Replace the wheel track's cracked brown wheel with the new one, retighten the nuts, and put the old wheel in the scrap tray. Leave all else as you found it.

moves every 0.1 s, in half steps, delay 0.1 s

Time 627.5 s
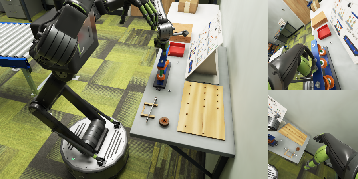C542 R500580428500600500596500473096t515488623i521606624m504606625r487607622l472604602e445570376 L535662507500600502499502400002t518466606i518442607m507455563r490458556l478458551e511586545

Lt499494497i501505498r500499500
L498502502
L497502504
L497502504
hold
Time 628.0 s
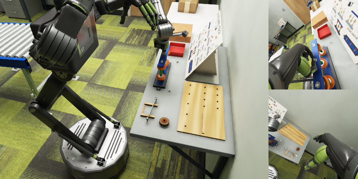C542 R500580428500600500596500473096t515488623i521606624m504606625r487607622l472604602e445570376 L535663507500600502499502400002t517465605i518441608m507455563r490457556l478458551e511586545

hold
hold
hold
L500498500
hold
L500498500
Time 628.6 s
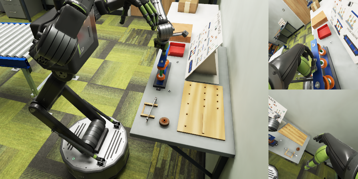C542 R500580428500600500596500473096t515488623i521606624m504606625r487607622l472604602e445570376 L535663507500600502499502400002t517465605i518441608m507455563r490457556l478458551e511586545

L500498500
hold
hold
hold
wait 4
L500500500
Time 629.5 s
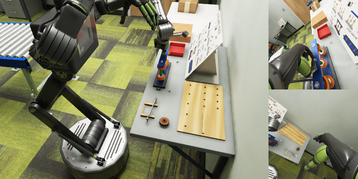C542 R500580428500600500596500473096t515488623i521606624m504606625r487607622l472604602e445570376 L535663507500600502499502400002t516465605i518441608m507455563r490457556l478458551e511586545

Lt502495498
L500500500
L498500500
L498502502
L496502501
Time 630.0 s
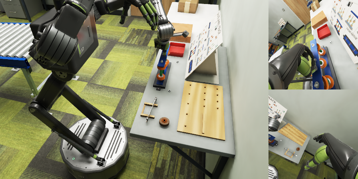C542 R500580428500600500596500473096t515488623i521606624m504606625r487607622l472604602e445570376 L535663507500600502499502400002t517465605i518441608m507455563r490457556l478458551e511586545

hold
hold
hold
hold
Lt500497499i500503499
Lt500501500i500500501
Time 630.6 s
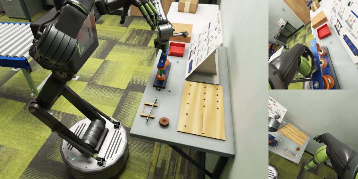C542 R500580428500600500596500473096t515488623i521606624m504606625r487607622l472604602e445570376 L535663507500600502499502400002t518465605i518441608m507455563r490457556l478458551e511586545

Lt500502500i500498500
Lt500505502i500496500
Lt500505500i500495499
Lt500503500m500500501r500500501l500500501
Lm500501505r500503503l500501504
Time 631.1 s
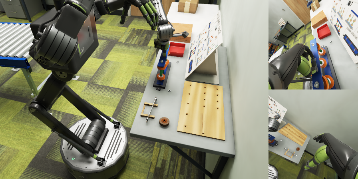C542 R500580428500600500596500473096t515488623i521606624m504606625r487607622l472604602e445570376 L535664507500600502499502400008t518470606i518438608m507455563r490457556l478458551e511587545

Li499499500m500502507r500502506l500501503
Lt500500501m500501507r500500504l501502505
Lm500500506r500500503l500500503
Lr500500502l500500503
Lr500500502l500500502
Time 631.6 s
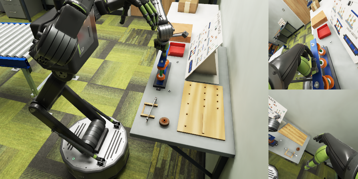C542 R500580428500600500596500473096t515488623i521606624m504606625r487607622l472604602e445570376 L535664507500600502499502400010t518471606i518435607m507457571r490459562l478460556e511586545

Lm499500501r500500502
Lr500500502
Ll501500501
Lr500500502
Lr500501501
L498498502498504500500r500501501l500501501
L497500504496514499500
L497500504496516499500t500495500i501505501
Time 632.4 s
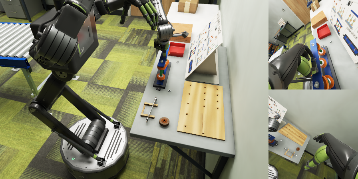C542 R500580428500600500596500473096t515488623i521606624m504606625r487607622l472604602e445570376 L535664507500600502498502400010t518471607i518435607m506457574r490460566l479460559e511586545

hold
L500498502500502500500i501505500
Lt500502499i500501499
Lt500499498i500502498m500500499r500500499l500500499
Lt500496497i500504497m501500497r500500497l501500497
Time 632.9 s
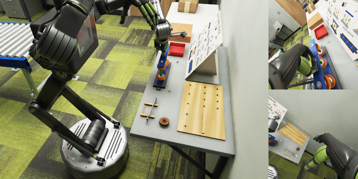C542 R500580428500600500596500473096t515488623i521606624m504606625r487607622l472604602e445570376 L535664507500600500491500400005t518468606i519440608m506457574r490460566l479461560e511586547

Lt501493497i501507497
Lm500500497r500500497l501499497
L498498502500526500500t501493497i501506498m500500497r500500497l501499497
L500498502500572500500m500500497r500500497e490482527
L502498502500604500500i501506498m500500497r500500497l500500498
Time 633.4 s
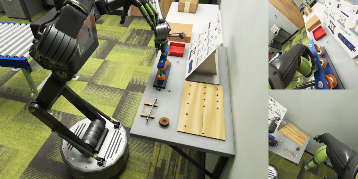C542 R500580428500600500596500473096t515488623i521606624m504606625r487607622l472604602e445570376 L535664508500600500476500403001t518466605i519443607m506457569r490460561l479460555e511586548

L502498502500616500500t500493498m500500497r500500497l500500498e477478567
L502498502498618500500m500500497l500500498e475506593
L502498500500616500500
L502500500500616500500i501507497m500499498r499499498l500499498e460546619
L502500498500616500500
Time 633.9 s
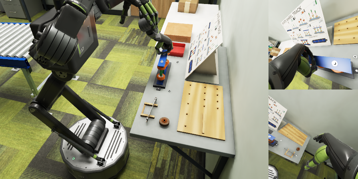C542 R500580428500600500596500473096t515488623i521606624m504606625r487607622l472604602e445570376 L536664508500600501403500475001t517465606i518442607m507457565r491460558l479460553e504584568

L502500498500608500500
L500498498498594500500t501493497m500499499r500498499l500499499
L500500498498584500500e467508543
L500500498500576500500
L498498498500568500500
